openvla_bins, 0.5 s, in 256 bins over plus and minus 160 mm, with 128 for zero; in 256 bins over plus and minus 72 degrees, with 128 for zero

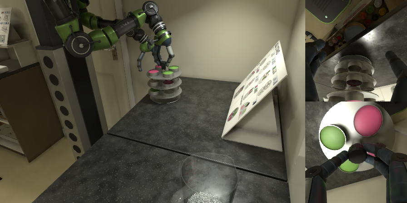R 54 -187 978, 8 87 48, -72 -28 63, 25, tips 0 -21 144, 12 22 146, -12 21 146. L -12 -202 1177, 15 96 24, 94 -21 25, 109, tips 0 64 146, 12 -62 147, -12 -63 147. Base. Camera 1353, -7 -88 -48

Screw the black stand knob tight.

127 129 128 130 145 137 20 128 128 128 128 128 128 128 128 128 128 128 128 128 128 128 221 128 128 128 128 128 128 128 128 128 128 128 128
